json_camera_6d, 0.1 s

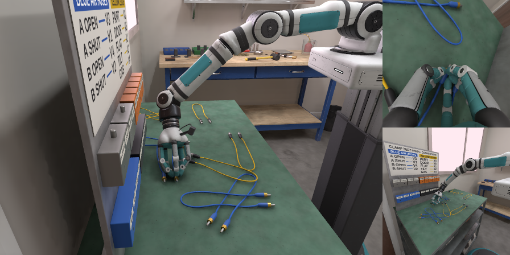R -51 149 821, 12 96 -25, -98 16 13, 13, tips 0 -13 146, 12 -4 147, 8 11 146, -7 15 147, -14 -8 147. Base. Camera 520, 1 -90 -45
{"arm": {"position": [-0.051, 0.149, 0.821], "rotation": [-0.167, -0.231, -0.958, -0.978, 0.158, 0.133], "gripper": 0.013, "thumb": [0.000, -0.013, 0.146], "index": [0.012, -0.004, 0.147], "middle": [0.008, 0.011, 0.146], "ring": [-0.007, 0.015, 0.147], "little": [-0.014, -0.008, 0.147]}, "base": [0.000, 0.000, 0.000]}

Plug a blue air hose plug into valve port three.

{"arm": {"position": [-0.050, 0.148, 0.820], "rotation": [-0.168, -0.233, -0.958, -0.978, 0.161, 0.133], "gripper": 0.000, "thumb": [0.000, 0.002, 0.136], "index": [-0.011, 0.003, 0.131], "middle": [-0.006, -0.008, 0.130], "ring": [0.005, -0.008, 0.131], "little": [0.009, 0.003, 0.130]}, "base": [0.000, 0.000, 0.000]}
